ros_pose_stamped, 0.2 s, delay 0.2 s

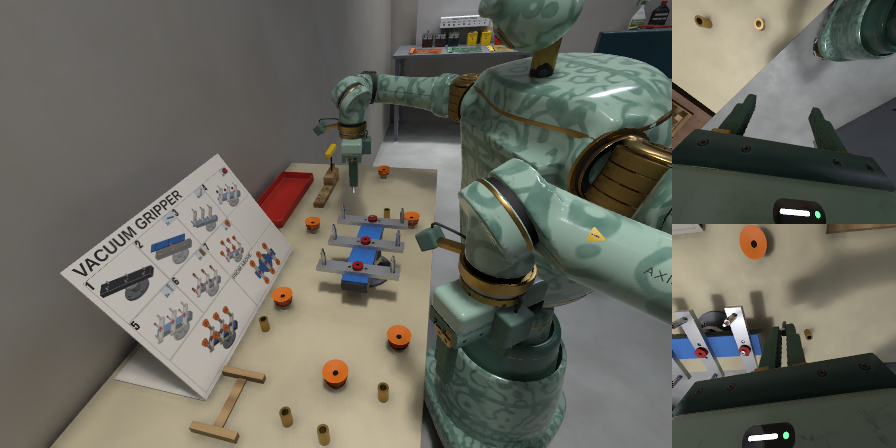R 388 -219 147, 1 0 -100, -27 -96 0, 9. L 361 356 182, 0 -1 -100, -98 -22 0, 74. Base. Camera 545 597 566, -10 -83 -55, -98 17 -7
right_pose: {position: {x: 0.3880, y: -0.2187, z: 0.1467}, orientation: {x: 0.991, y: -0.134, z: 0.006, w: 0.001}}
right_gripper: {position: 0.0086}
left_pose: {position: {x: 0.3614, y: 0.3560, z: 0.1823}, orientation: {x: 0.779, y: -0.626, z: 0.003, w: 0.002}}
left_gripper: {position: 0.0744}
base: {forward: 0.0000, left: 0.0000, turn_left: 0.000}

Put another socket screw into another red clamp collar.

right_pose: {position: {x: 0.3851, y: -0.1409, z: 0.1523}, orientation: {x: 1.000, y: 0.015, z: 0.005, w: -0.001}}
right_gripper: {position: 0.0000}
left_pose: {position: {x: 0.3615, y: 0.3562, z: 0.1822}, orientation: {x: 0.780, y: -0.626, z: 0.003, w: 0.002}}
base: {forward: 0.0001, left: -0.0001, turn_left: 0.000}
